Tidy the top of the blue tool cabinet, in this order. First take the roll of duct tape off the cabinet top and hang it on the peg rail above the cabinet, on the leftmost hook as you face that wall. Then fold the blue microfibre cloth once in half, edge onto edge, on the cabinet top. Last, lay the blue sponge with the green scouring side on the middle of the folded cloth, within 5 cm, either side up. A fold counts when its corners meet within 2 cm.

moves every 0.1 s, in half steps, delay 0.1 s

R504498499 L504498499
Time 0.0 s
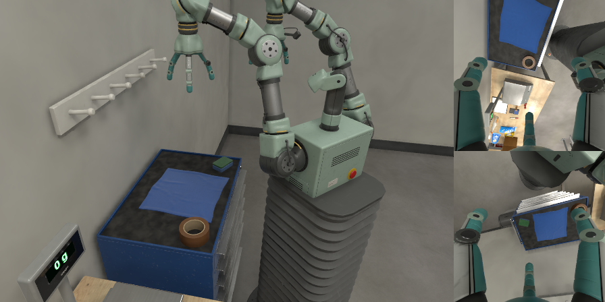C530 R541585565500600500417500445142t500418647i571541647m429541647e601564566 L468585513500600500583500555142t500582647i571459647m429459647e530561514

E500494
E500481
E500472
E500475
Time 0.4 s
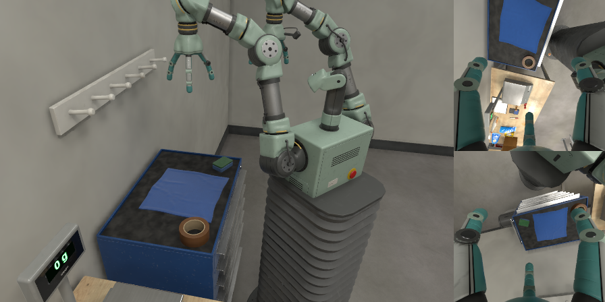C530 R541585565500600500417500445142t500418647i571541647m429541647e601564565 L468585513500600500583500555142t500582647i571459647m429459647e529561514

hold
hold
hold
hold
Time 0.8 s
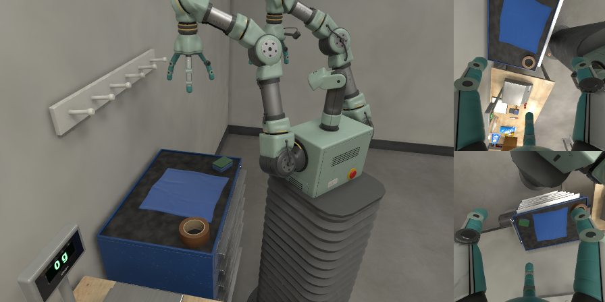C530 R541585565500600500417500445142t500418647i571541647m429541647e601564565 L468585513500600500583500555142t500582647i571459647m429459647e529561514

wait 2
R509524510 L499520488
R513552521 L490548474
R517586537 L480582460e485530569
R519602544 L474600453e475536570
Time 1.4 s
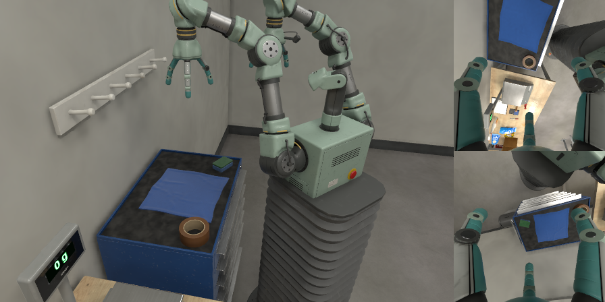C530 R542593567501600500417501445142t500418647i571541647m429541647e604566577 L466593509501600500583499555142t500582647i571459647m429459647e529563519

R520612548 L472612448e464536563
R520614546 L470614442e459534545
R521612544 L471616438e452532537
R521612542 L475616436e447534532
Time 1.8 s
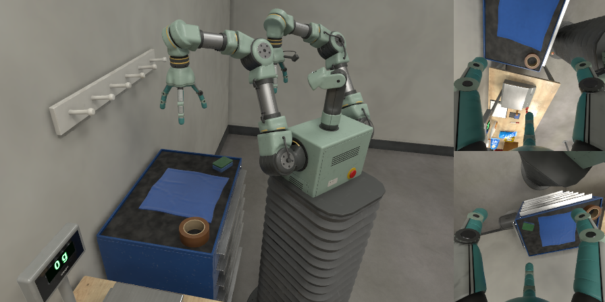C530 R545613577500600500417500445142t500418647i571541647m429541647e608576597 L460613500501600500583499555142t500582647i571459647m429459647e522569528

R521614542 L479618442e444536529
R520616546 L485620450t500499501i498501501m502501501e443538527
R520616548 L491624457t500499500i499500500m501500500e443540527
R519614551 L499626461i499501501m501501501e445542525
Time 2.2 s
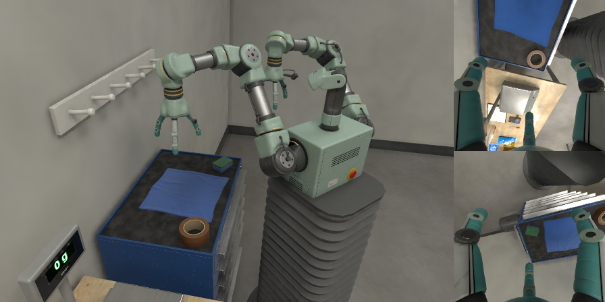C530 R548634584500600500417500445142t500418647i571541647m429541647e612588612 L457635490501600500583499555142t500581647i570459647m430459647e513575532

R520614548 L508626464i500500499m500500499e445544525
R520614546 L516626468i500501500m500501500e446546522
R522614546 L525626472t500496502i495503502m505503502e449548523
R519610544 L531628476t500499500i499500500m501500500e450550521
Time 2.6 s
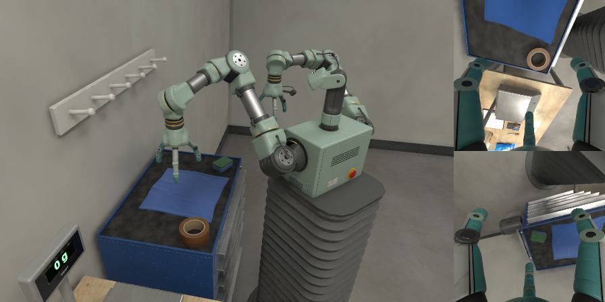C530 R551654593500600500417500445142t500418647i571541647m429541647e615601622 L458658485500600500583499555142t500580647i569460647m431460647e503582535

R518596539 L537626483e449552519
R515576531 L540626486t500502499e449554517
R510546520 L542624488t500497501i496503501m504503501e445558512
L542620488t500500499i501500500m499500500e442560507
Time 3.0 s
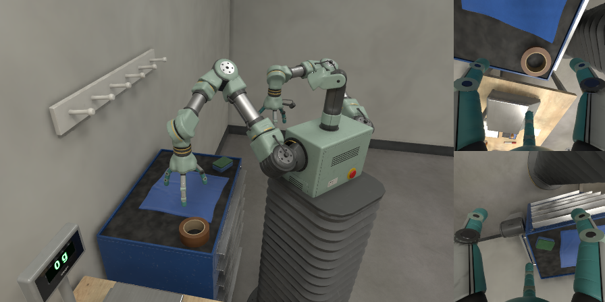C530 R554669599500600500417500445142t500418647i571541647m429541647e618611628 L464681482500600500583500555142t500580647i568460647m432460647e494591537

L536604489t500496501i496503502m504503502e447558503
L528580490501500502500t500501499i502499499m498499499
L517548493
L510520497
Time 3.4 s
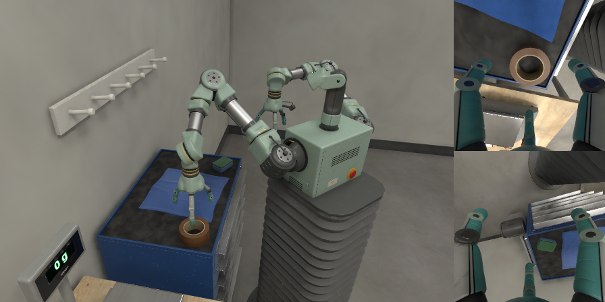C530 R553670599500600500417500445142t500418647i571541647m429541647e618611628 L469697480500600500583500555139t500578647i567461647m433461647e485599536

L504502501
hold
hold
hold
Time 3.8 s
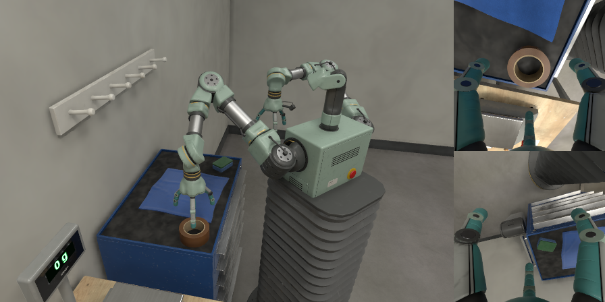C530 R553670600500600500417500445142t500418647i571541647m429541647e618611628 L470697481500600500583500555142t500579646i568461647m432461647e485599536

hold
R503496497 L503496497
R505496496
hold
L504496499
hold
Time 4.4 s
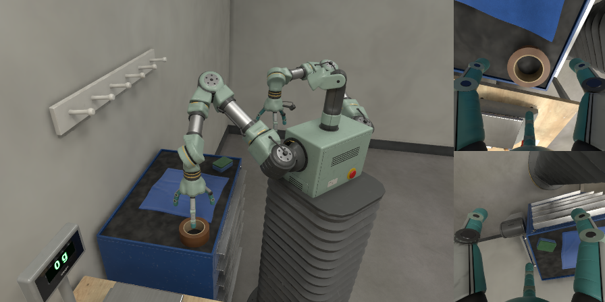C530 R554669599500600500417500445142t500418647i571541647m429541647e618611628 L470697481500600500583500555142t500579646i568461647m432461647e485599536

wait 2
L504520499
L504544499t500499500
L506572498e459560504
L504582499t500497500i498501500m502501500e457570502
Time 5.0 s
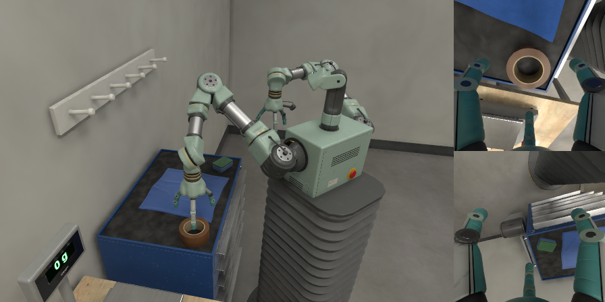C530 R554669599500600500417500445142t500418647i571541647m429541647e618611628 L470702481500600500583500555141t500578646i568461647m432461647e481605536

L504582499t500495501i494503502m506503502e459572502
L504574499t500497500i498501500m502501500e466572506
L504562499t500498501i496502501m504502501e474564505
L504552499t500492502i489506503m511506503e481554506
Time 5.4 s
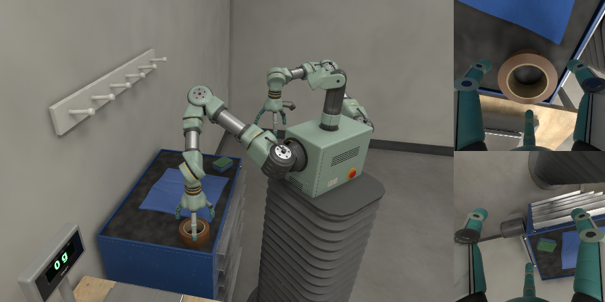C530 R554669599500600500417500445142t500418647i571541647m429541647e618611628 L470716481500600500583500555133t500574647i565463648m435463648e474617536

L504532499t500500501i499500500m501500500
Lt500494501i492505502m508505502
Lt500489501i485509501m515509501
Lt500487501
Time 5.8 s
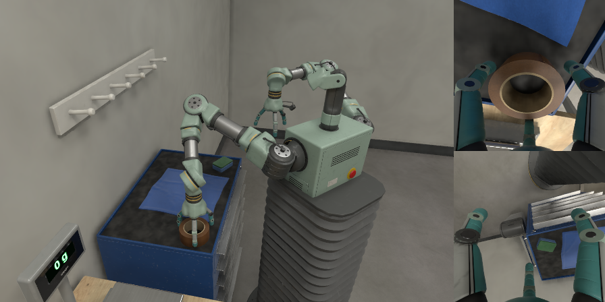C530 R554669599500600500417500445142t500418647i571541647m429541647e618611628 L470722481500600500583500555121t500570649i558466649m441466649e472621536

Lt500489501i485509501m515509501
Lt500490500i486507500m515508500
hold
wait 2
Li486508500
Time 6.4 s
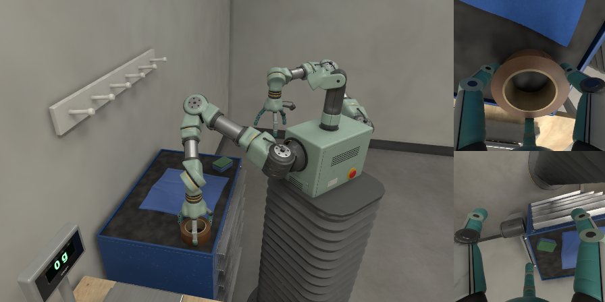C530 R554669599500600500417500445142t500418647i571541647m429541647e618611628 L470722481500600500583500555106t500563648i552470650m447470650e472621536

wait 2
L506472498
L510444497
L507406496497504505500
L501384496495508510500e565402516
L484380496489516520500e579406527
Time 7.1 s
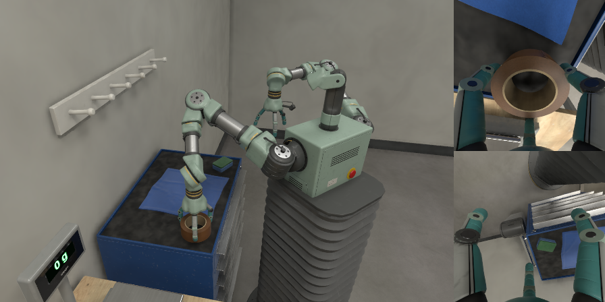C530 R553669599500600500417500445142t500418647i571541647m429541647e618611628 L470709480497600499584503554106t500563648i552470650m447470650e478610537

L468388497485520527500e582426532
L455404496482524532500e576450538
L449416496480526533500e568466534
L446422495480526533500
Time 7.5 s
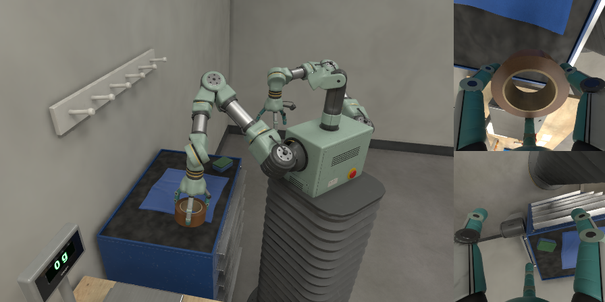C530 R554669599500600500417500445142t500418647i571541647m429541647e618611628 L464693480482598492588520543106t500563648i552470650m447470650e491598541

L446424495480526533500
L446424495483526534500
L448424494483526534500
L448424494483526534500e533488513
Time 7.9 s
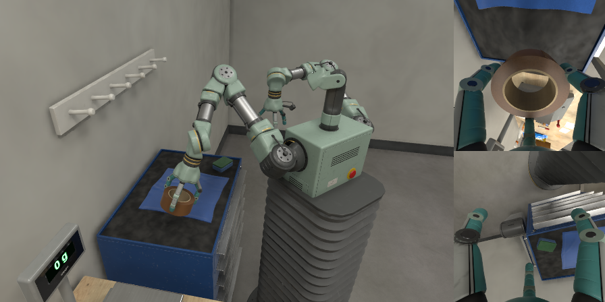C530 R554669599500600500417500445142t500418647i571541647m429541647e618611628 L454681479461591486588541525106t500563648i552471650m447470650e499594545

L448424494481526535500e529490512
L448426494481526535500e521492508
L448426494481526535500e514496506
L448426494481526535500e507498502
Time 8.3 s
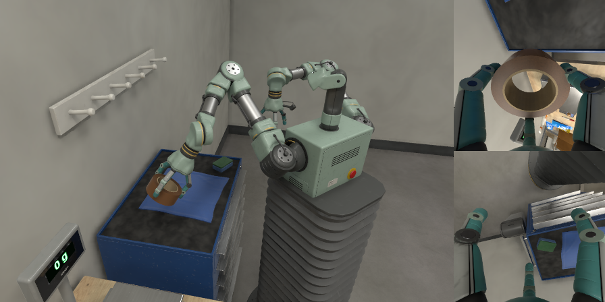C530 R554669599500600500417500445142t500418647i571541647m429541647e618611628 L443668478441579484580560506106t500563648i552471650m447470650e503591545

L448426494481526535500e504498499
L448424492481526535500
L448424492483526534500
L450422492483526534500
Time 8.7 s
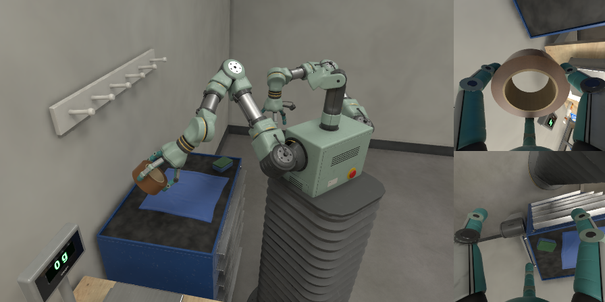C530 R554670599500600500417500445142t500418647i571541647m429541647e618611628 L433655477424564487565575487106t500563648i552471650m447470650e502590544

L450422494481528535500
L452418493481526535500e485490477
L452414493481526535500e485484471
L455406495483526534500e490478467
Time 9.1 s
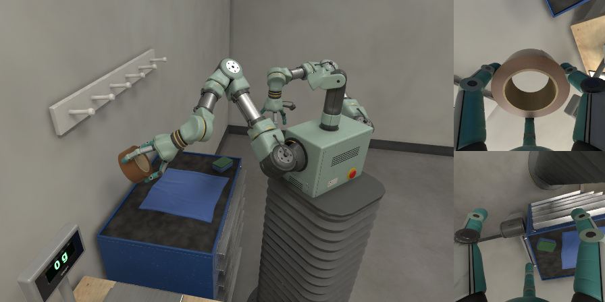C530 R554669599500600500417500445142t500418647i571541647m429541647e618611628 L422639477410543496542584467106t500563648i553471650m447470650e499587539

L461402495483526534500e491476463
L466392498481526535500e501470462
L472384498481526535500
L479374500483526534500
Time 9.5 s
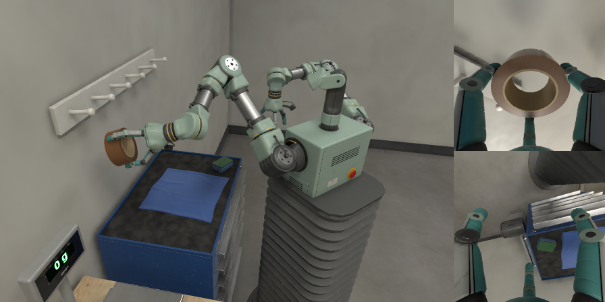C530 R554669599500600500417500445142t500418647i571541647m429541647e618611628 L415623476404527506521586454106t500563648i553471650m448470650e499581531

L485374500484524532500e517462459
L490390501487520527500i486506500m513508500e516468464
L494412500489516520500e513476473
L498448499493510512500e506490486
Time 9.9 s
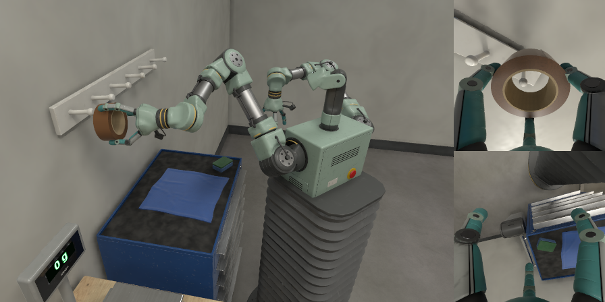C530 R554669599500600500417500445142t500418647i571541647m429541647e618611628 L412603477402510518499583445106t500563648i553471650m447470650e502575524

hold
hold
hold
hold
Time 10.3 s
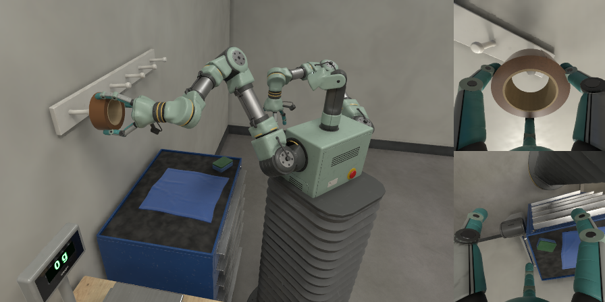C530 R554669599500600500417500445142t500418647i571541647m429541647e618611628 L411598477402507520494582443106t500563648i552471650m447471649e503574523

hold
L506494498
L506492498
L508492500
hold
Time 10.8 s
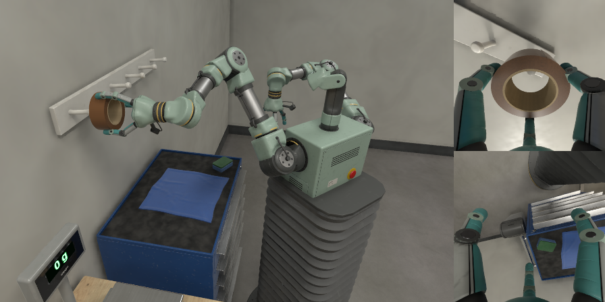C530 R554669599500600500417500445142t500418647i571541647m429541647e618611628 L411598477402507520494582443106t500563648i552471650m447471649e503574523

hold
hold
L484496503
L464496506
L445500510
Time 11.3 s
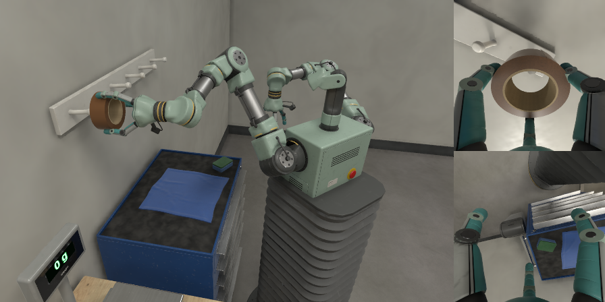C530 R554669599500600500417500445142t500418647i571541647m429541647e618611628 L410598477402507520494582443106t500563648i552471650m447470649e501575523

L439504512
L439506512
L441506511e460532507
L447508511
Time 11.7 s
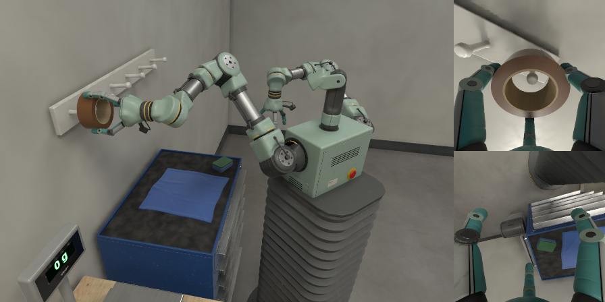C530 R553670599500600500417500445142t500418647i571541647m429541647e618611628 L399599480402507521494582443106t500563648i552471650m447471649e493581524

L455512509
L471522507
L486528502
L498532501
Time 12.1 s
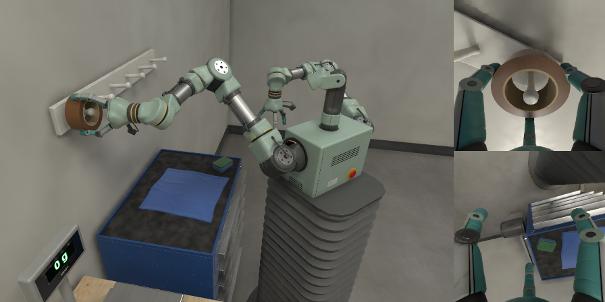C530 R554669599500600500417500445142t500418647i571541647m429541647e618611628 L390603481402507521494582443106t500563648i552471650m447471649e488586525

L504530499
L504520499
hold
hold
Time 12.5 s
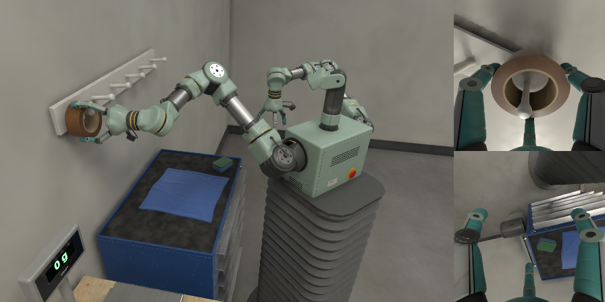C530 R554669599500600500417500445142t500418647i571541647m429541647e618611628 L390608481402507520494582443106t500563648i552471650m447471649e486588525

hold
Lt500494502i490505501m510506501
Lt500497500i497502500m503502500
Lt500501500i501500500m499500500
Lt500502499i502499500m498499500
Lt500503500i502498501m497498501
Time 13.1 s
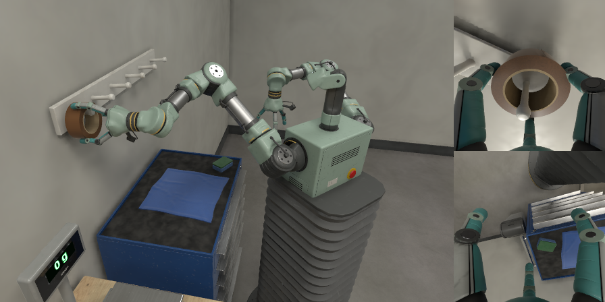C530 R554669599500600500417500445142t500418647i571541647m429541647e618611628 L390608481402507520494582443110t500566648i554471650m446470649e486588525

Lt500503500i503497501m496497501
Lt500509499i508494499m494496499
Lt500510499i508494498m495496498
Lt500505499i506496497m495496497
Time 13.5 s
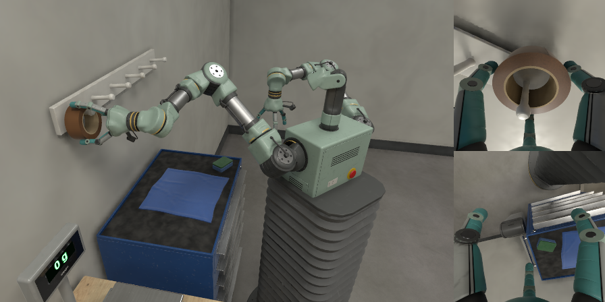C530 R554669599500600500417500445142t500418647i571541647m429541647e618611628 L390608481402507520494582443126t500574647i561465649m440466649e486588525

Lm496497498
Lt500498499m497498498
Lt500499500
hold
hold
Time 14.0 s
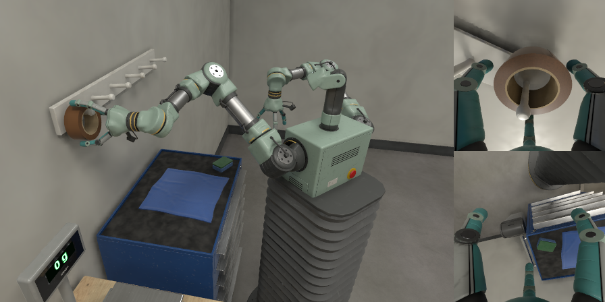C530 R554669599500600500417500445142t500418647i571541647m429541647e618611628 L390608481402507520494582443132t500575647i564463647m436463647e486588525

hold
hold
L504498501
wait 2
Rt500508500i493496500m507496500 L529496493
Rt500512500i490494500m510494500 L559496487499500498500e528476502
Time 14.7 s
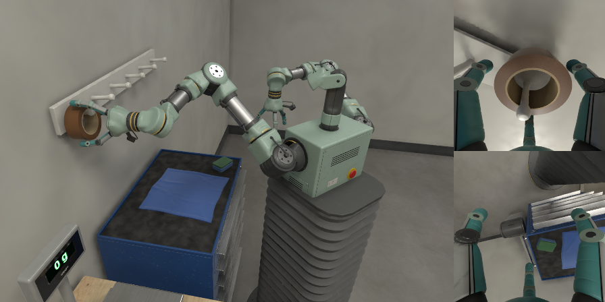C530 R554669599500600500417500445142t500420647i570540647m430540647e618611628 L390608482402507520494582443132t500575647i564463647m436463647e486588525

Rt500511500i490494500m510494500 L596494480500500492500e554454499
Rt500509499i491495499m509495499 L619492478497500482500e574440495
Rt500506500i491495500m509495500 L621490479495502470500e584436496
Rt500505500i490495500m510495500 L608490485493502460500t500495499i498501499m504502500e584442496
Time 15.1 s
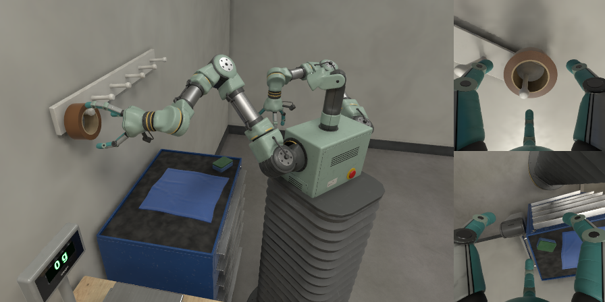C530 R554669599500600500417500445115t500433647i556533647m444533647e618611628 L408608478403516520501581442132t500574647i564463647m436463647e498578524

Rt500505500i490494500m510494500 L587490497493506454500t500488499i491505499m511506500e575456501
Rt500507500i490494500m510494500 L571490508492508452500t500488500e566468504
Rt500508500i490494500m510494500 L558488519494510452500t500491500i490505500m510506500e554478505
Rt500508500i490494500m510494500 L550486523495510454500t500495500i489506500m510506500e543482504
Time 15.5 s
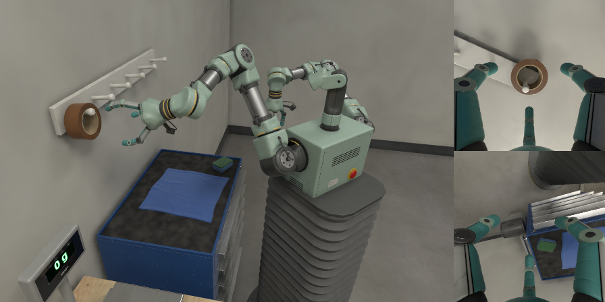C530 R554669599500600500417500445093t500441647i545526647m455526647e618611628 L422608479412542523520576438109t500562647i555468646m447469647e510571523

Rt500508500i490494500m510494500 L546486528497510453500t500496500i489506500m510506500e532486501
Rt500508500i490494500m510494500 L542486529497512453500t500495500i490506500m510506500
Rt500509500i489494500m511494500 L541486532497512453500t500493500i490506500m510506500
Rt500510500i489494500m511494500 L541488532497512453500t500492500i489506500m510506500
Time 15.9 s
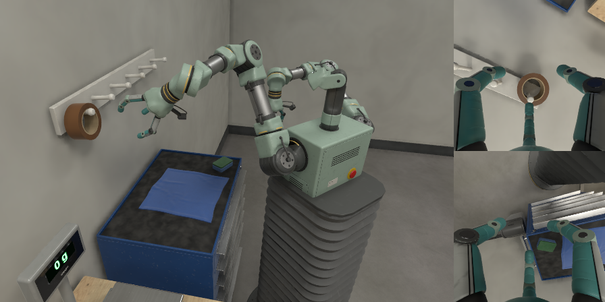C530 R554669599500600500417500445069t500451647i534519647m466519647e618611628 L430606485429566527536566434087t500556647i543475647m458476647e515568522

Rt500512500i495497500m505497500 L541490532497512453500t500491500i490506500m510506500
Rt500512500i496497500m504497500 L541492532497514453500t500492500i490506500m510506500
Rt500512500m502499500 L540498530495514456500t500489500i490506500m510506500
Rt500503499i493496498m507496498 L540504530495516456500t500488500i496503500m504503500
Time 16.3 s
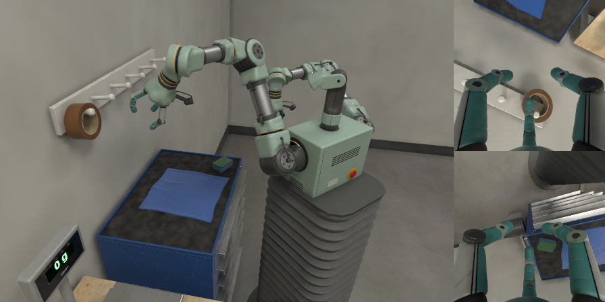C530 R554669599500600500417500445049t500465647i527515647m473515647e618611628 L437606491453583529548552429062t500546647i531482647m470483647e516566519

Rt500511496i483491493m517490493 L540514530493518456500t500488500i496502500m504502500
Rt500503499i497498499m503498499 L540522530494522458500t500488500i497502500
Rt500511498i491495497m509495497 L541536527492524459500t500497499i493504498m507504498
Rt500498502i510505503m490506503 L542548523491526461500t500498500i498501500m501501500
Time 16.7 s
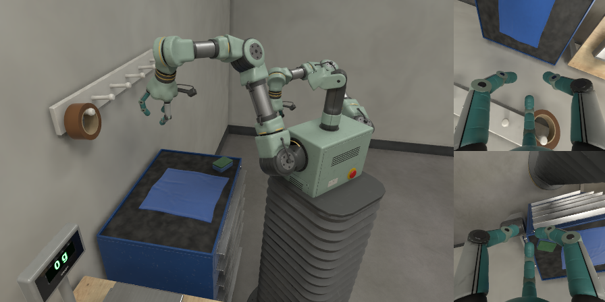C530 R554669599500600500417500445030t500472645i518510644m482510644e618611628 L444610496479593529550536422046t500532646i526485646m474485646e515565516

Ri508505503m492505503 L542564521487530464500t500497499i496502499m504502499e485506500
R499498498500498500500 L541578517487534469500t500489498i491505497m509505497
R484506488500490500500 L539598513486538475500t500499500i499501500m501500500
R462514478500480500500 L538612510487538479500t500501501i503498501m497498501
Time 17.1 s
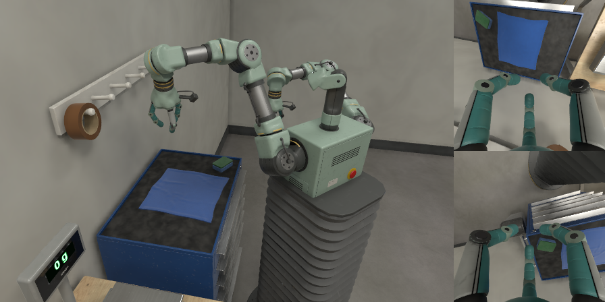C530 R553670599500600500418500443043t500470646i525515647m475515647e617611628 L452623499504597524540520410031t500526645i520489644m480489644e512567517

R435526465500470500500 L535624506487540483500e474532547
R418532455500462500500 L535628504486542487500e475536551
R408538450500456500500 L535630506488542493500e480538554
R405542447501454502500 L538630508488542495500
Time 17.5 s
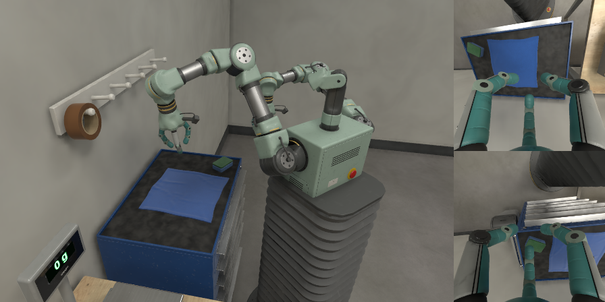C530 R540675592501600500431500427044t500470646i526515647m474515647e602613624 L458646500517598513517510402043t500530647i525485646m475485646e509572525

R408546448501454502500 L540628509491542498500
R408552448501454502500 L545628512492542502500
R408560450501452502500 L546626516494542508500e494546558
R408568450499452502500 L547626519495540512500e497544555
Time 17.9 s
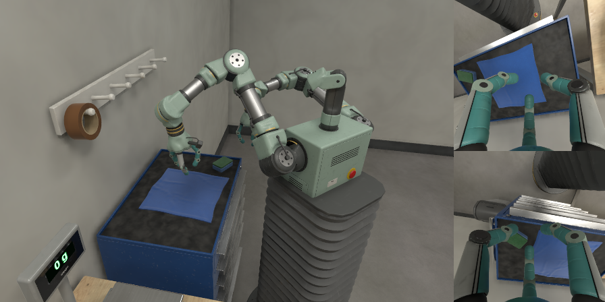C530 R520686582501600500458501409044t500470646i526515647m474515647e584618616 L466672503518598503488505401043t500530647i526485646m475485646e506580535

R408572450499454502500 L548626521498540515500
R408576450501456502500 L550624523501540516500
R411580451501456502500 L551622525502540520500
R415578452501458502500 L549618523502538520500
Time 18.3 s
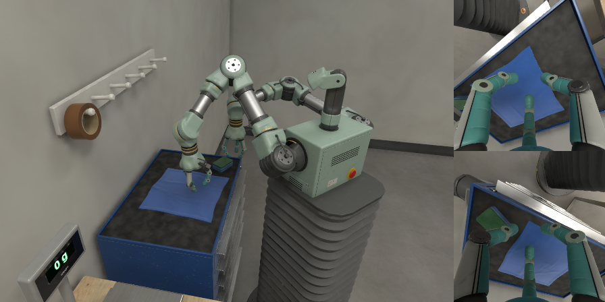C530 R506698575501600500481500402044t500470646i526515647m474515647e568628606 L473692506510600500467503406043t500530647i526485646m475485646e505587543

R427566459501462502500 L543602519501532518500
R445552468501472502500 L536580515502524514500e473542521
R468530482501482502500 L523546508501514510500e483528513
Le492516509
